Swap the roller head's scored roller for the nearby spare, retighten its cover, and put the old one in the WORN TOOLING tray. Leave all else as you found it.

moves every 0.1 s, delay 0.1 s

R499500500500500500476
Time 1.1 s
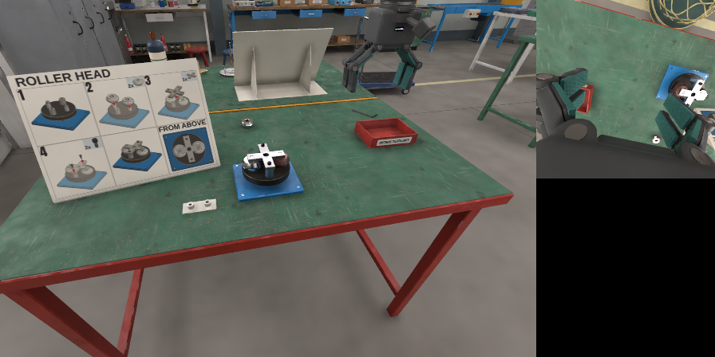C540 R561551388500600500401500487112e570455274

R485503496500508500500
R462508489500520500460
R446511485500528499460
R441513484500531500460
R442515486500531500476
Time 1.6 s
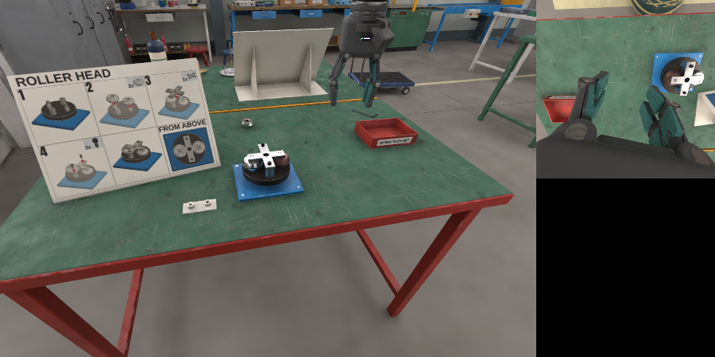C540 R544554383501600500402501519059e555453272

R442516487500531500469
R443518487500529501500e444508492
R449521488500527501500e469506497
R460527490500523501500e496502506
R469532494500515501500e510501515
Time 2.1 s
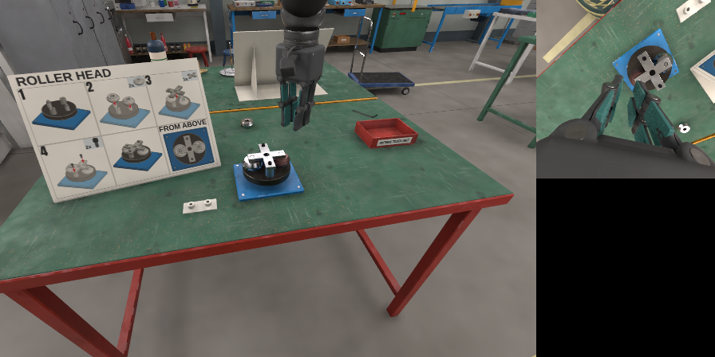C540 R514565377501600500426501567019e524456268

R479525497500508501500e507502514
R491511499e503501506
hold
hold
hold
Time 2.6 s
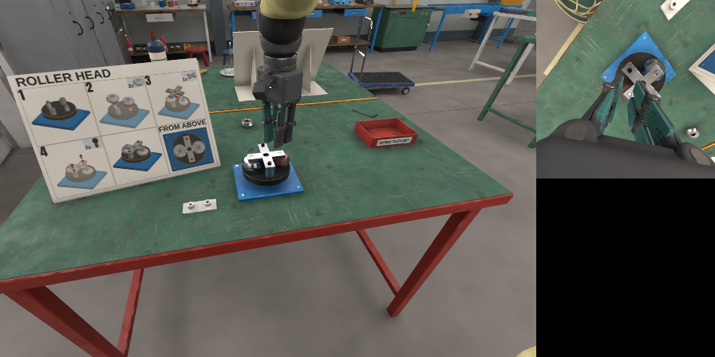C540 R507573376500600500434500575019e525456273

hold
hold
R500501499500503500500
R499506496500519500500e495501498
R497511493500537500500e500500500
R497513491500544500500e500500500
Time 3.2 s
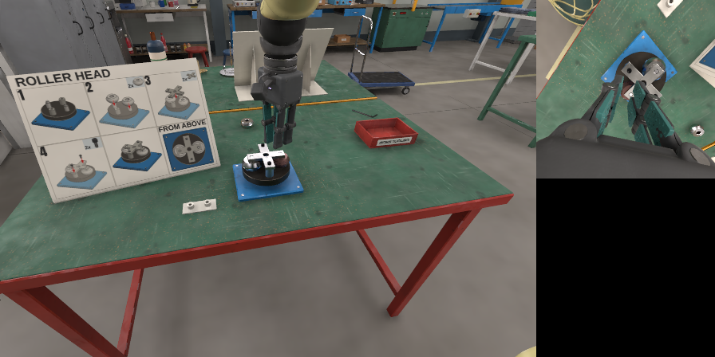C540 R507575375500600500443500582019e525456272

R497515490500545500500e499500500
R497514491500546500500e503500502
R498513493500542500500e501500503
R500512497500526500500e496502503
R500510499500509500500
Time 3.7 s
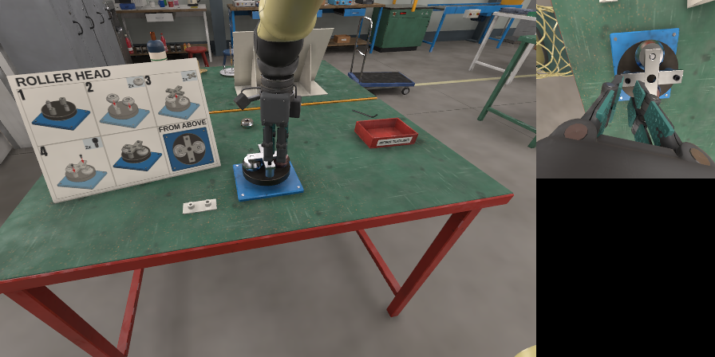C540 R505582370500600500523500597019e525457273

R500507500
R500504500
R500502499
R500501499500500500481
R500500500
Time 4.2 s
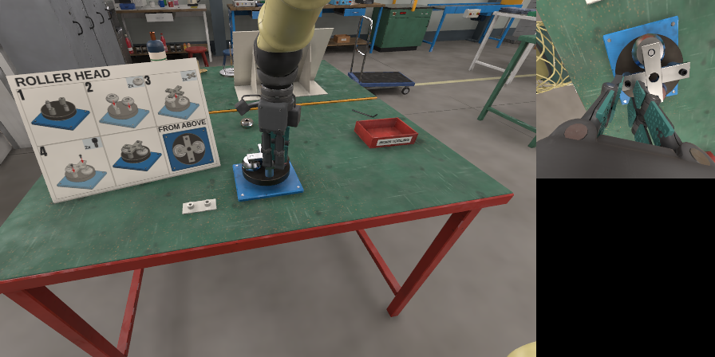C540 R505586370500600500531500595019e524457274

hold
hold
R500501500500496500500
R500500503500476500500
R500501506500455500500
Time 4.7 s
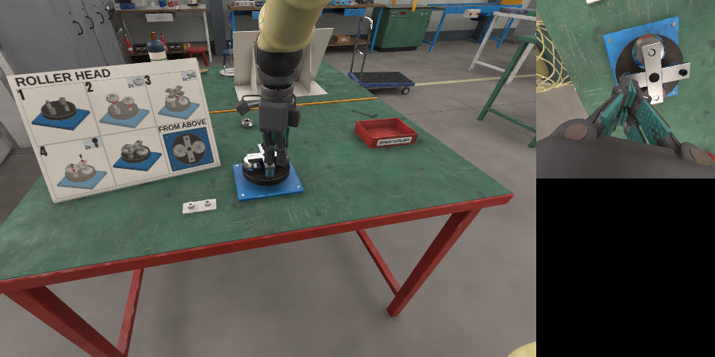C540 R506586370500600500529500596000e524457275

R499501508500446500500e553500526
R498501507500445500500e554503528
R496501506500445500500e552506528
R495501506500445500500
R495501504500445500500
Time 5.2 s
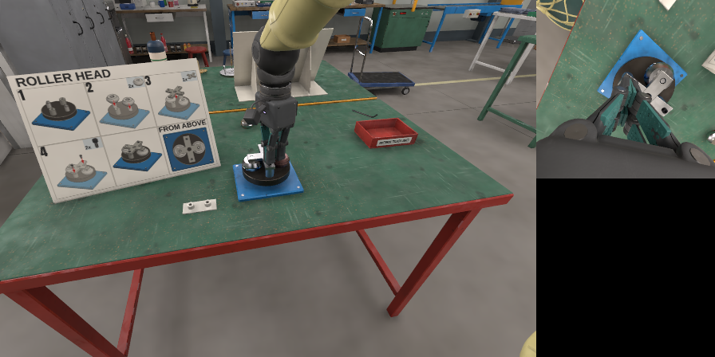C540 R505586374500600500438500579000e550458287

R494500503500445500500
R494500501500444500500e546519528
R494500500500445501500
R494500499500446501500
R493500497500445500500e535523526
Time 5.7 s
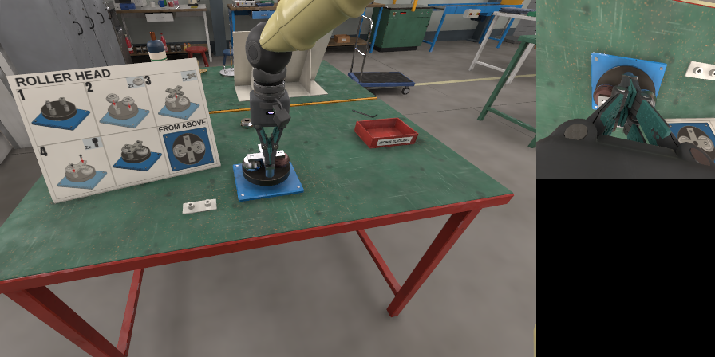C540 R501586375500600500401500485000e574467301

R493500496500445500500e533525526
R494501495500444500500e531526525
R496501494500445500500e529527523
R497501493499445500500e527527521
R499501493499445500500e525527519
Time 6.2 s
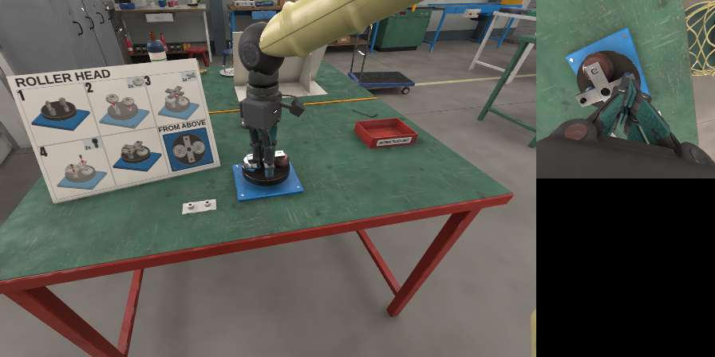C540 R498586373500600501464501407000e592480315

R500501493500445500500e524527518
R501501493500445500500e523527517
R503500494499445500500e522527515
R504500495499444500500e521527514
R504500496500448500500e518524512
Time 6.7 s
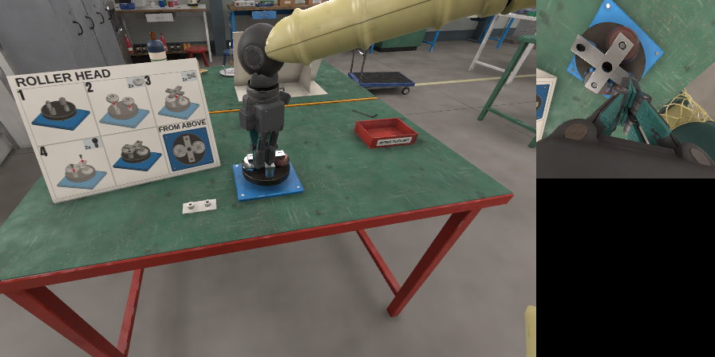C540 R499586369500600500563500422000e605494324

R503500498500469500500
R501500499499490500500
hold
R499500500500500500500
R499500500500500500519
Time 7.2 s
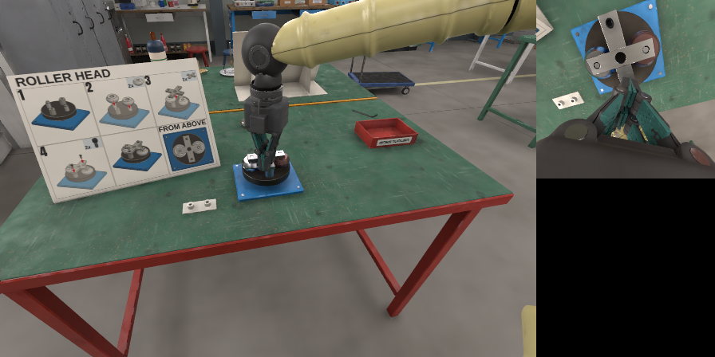C540 R500586368500600500592500462000e610501327

hold
R500500499
R501501499
hold
hold
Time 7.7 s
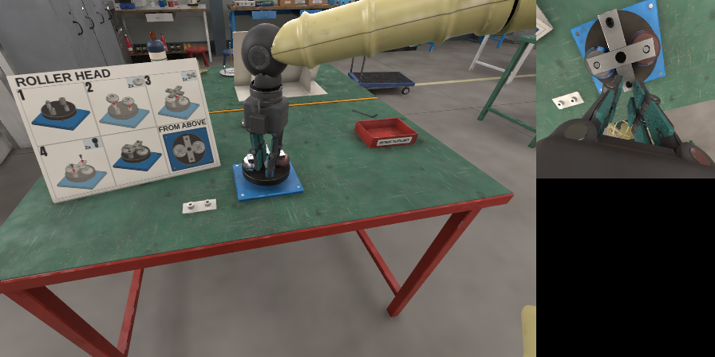C540 R500586368500600500593500462019e610501327

hold
hold
R497500501500519500500
R495500502500537500500e488483492
R495499502500543500500e486480490
R497499503500544500500e486480489
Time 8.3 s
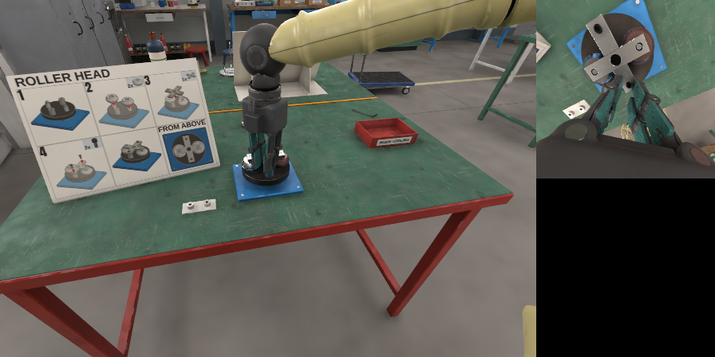C540 R499586369500600500579500438019e607497325

R498499504501544500500
R497499505501543500500
R497499505500544500500e482480488
R499499505500544500500e482482488
R501500505500544500500e481480485
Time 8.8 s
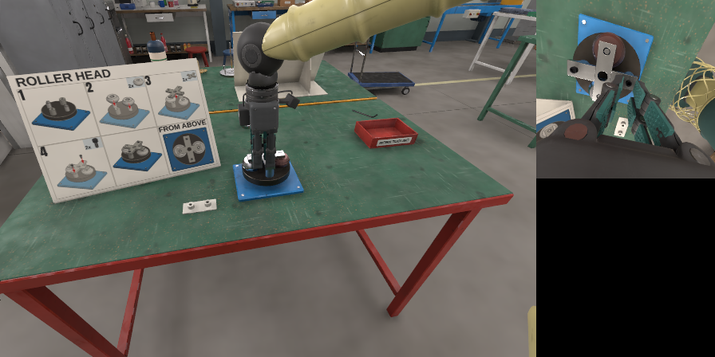C540 R498586371500600500507500400019e598486319

R502499504500543500500e479479484
R502499504500543500500e479479483
R503500504500543500500e478480483
R504499504500544500500e476481481
R504499503500544499500e474481480
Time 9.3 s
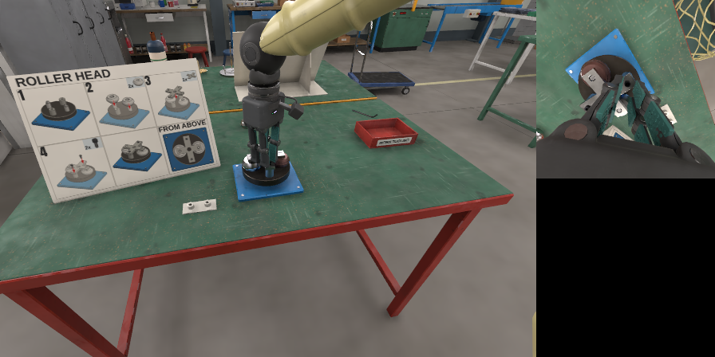C540 R499586373500600500431499428019e587475310

R504500502500543499500e473481480
R505500502500543500500e472482480
R505500500500544500500e471483479
R505500499500543500500e469484479
R505500498500544499500e467485478
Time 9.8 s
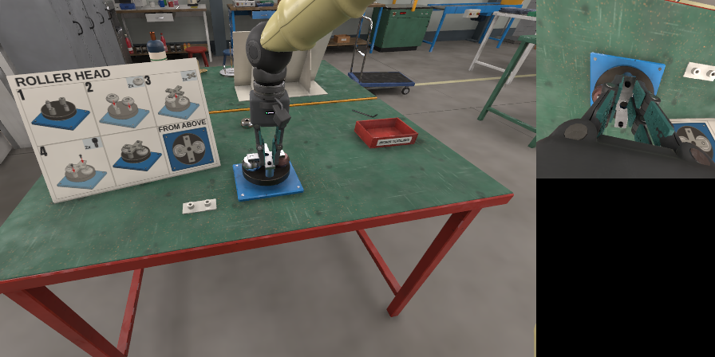C540 R502586375500600500400500503019e572465300

R505500498500540499500e469487480
R503500498501524500500e481493487
R501500499501508500500
R501502500
R500503500
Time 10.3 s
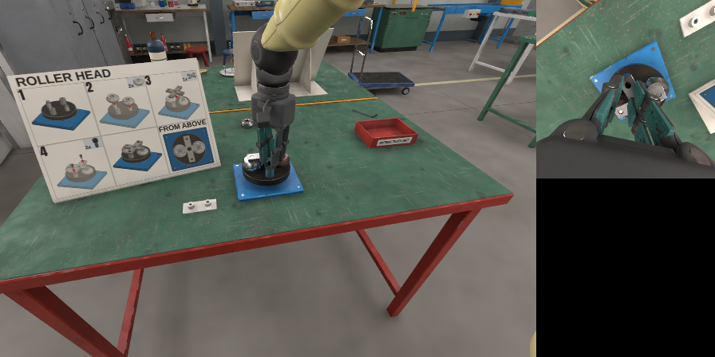C540 R504586374500600500417500556019e559460292

hold
hold
hold
R500500500500500500481
hold
